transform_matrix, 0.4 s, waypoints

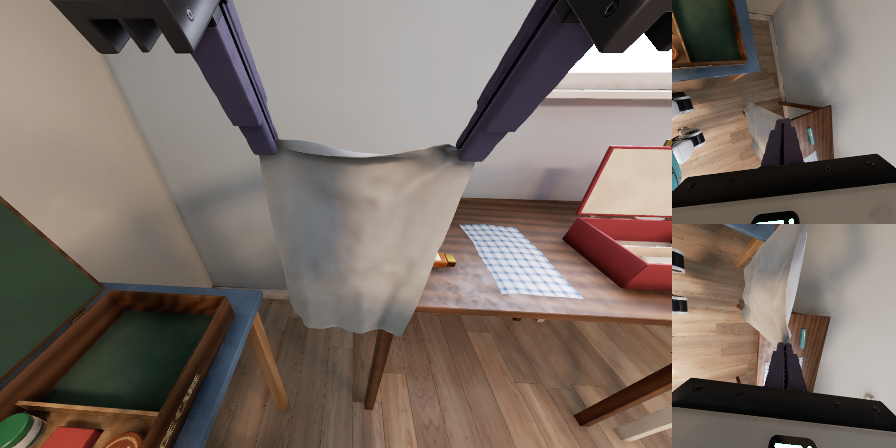R 396 -108 463, 53 0 -85, 85 0 53, 2. L 395 106 463, 53 0 -85, 85 1 53, 2. Base. Head 5 35. Camera 159 8 526, 81 7 -58, 9 -100 0
right matrix: -0.001 0.850 0.526 0.396 1.000 0.001 0.000 -0.108 -0.001 0.526 -0.850 0.463; gripper: 0.002
left matrix: -0.006 0.850 0.527 0.395 1.000 0.006 0.002 0.106 -0.001 0.527 -0.850 0.463; gripper: 0.002
base: 0.000 0.000 0.000
head: 0.088 0.613

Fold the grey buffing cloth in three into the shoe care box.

right matrix: 0.000 0.849 0.528 0.394 1.000 0.001 0.000 -0.109 0.000 0.528 -0.849 0.463; gripper: 0.000
left matrix: -0.005 0.849 0.529 0.394 1.000 0.005 0.002 0.105 -0.001 0.529 -0.849 0.464; gripper: 0.000
base: 0.063 0.000 0.000
head: 0.086 0.612
